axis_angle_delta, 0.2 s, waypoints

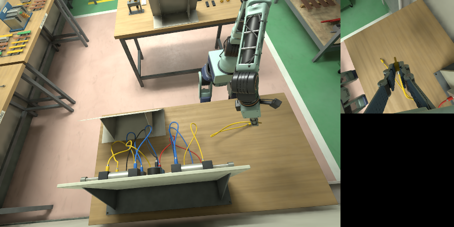R 476 -34 284, 11 39 -91, 97 -25 1, 13. Base. Camera 739 -357 967, -46 -6 -89, 9 99 -11

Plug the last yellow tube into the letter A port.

position: 0.8 -3.8 1.2; rotation: 0.00 -0.03 -1.00 17.5; gripper: 0.0
base: 0.0 0.0 0.0
